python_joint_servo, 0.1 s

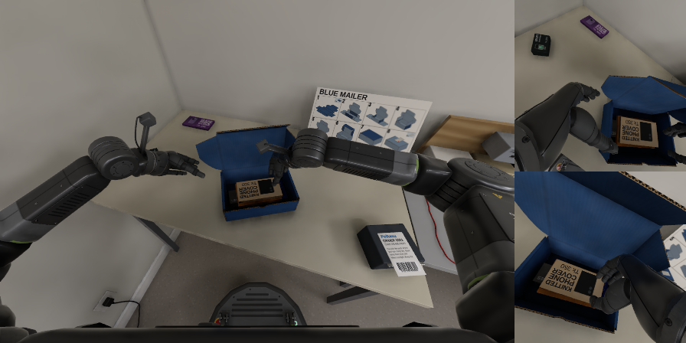R joints 74 37 -81 113 51 -74 79, 455 -54 937, -14 22 -97, 99 6 -13, 37, tips 15 21 125, 21 73 126, 4 73 125, -12 73 122, -28 75 109. L joints 37 60 -37 122 61 -65 103, 453 188 981, 9 -78 -62, -78 -44 44, 96, tips 15 12 123, 21 -105 124, 4 -107 126, -12 -107 121, -28 -104 103. Torso joints 322. Base. Head 0 49. Camera 80 1 1410, 64 0 -77, 0 -100 0
right.servo_j([1.283, 0.644, -1.420, 1.971, 0.887, -1.286, 1.384])
right.gripper.move(0.037)
right.move_thumb(0.015, 0.021, 0.125)
right.move_index(0.021, 0.073, 0.126)
right.move_middle(0.004, 0.073, 0.125)
right.move_ring(-0.012, 0.073, 0.122)
right.move_little(-0.028, 0.075, 0.109)
left.servo_j([0.648, 1.053, -0.650, 2.124, 1.063, -1.136, 1.792])
left.gripper.move(0.096)
left.move_thumb(0.015, 0.012, 0.123)
left.move_index(0.021, -0.105, 0.124)
left.move_middle(0.004, -0.107, 0.126)
left.move_ring(-0.012, -0.107, 0.121)
left.move_little(-0.028, -0.104, 0.103)
torso.move(0.322)
base.move(0.000, 0.000, 0.000)
head.move(-0.002, 0.849)

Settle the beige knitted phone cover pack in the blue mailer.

right.servo_j([1.301, 0.567, -1.535, 1.978, 0.697, -1.312, 1.262])
right.move_middle(0.004, 0.072, 0.125)
left.servo_j([0.479, 1.137, -0.538, 2.112, 1.040, -0.860, 1.986])
left.move_index(0.021, -0.106, 0.124)
left.move_ring(-0.013, -0.106, 0.122)
left.move_little(-0.028, -0.105, 0.102)
head.move(0.000, 0.848)
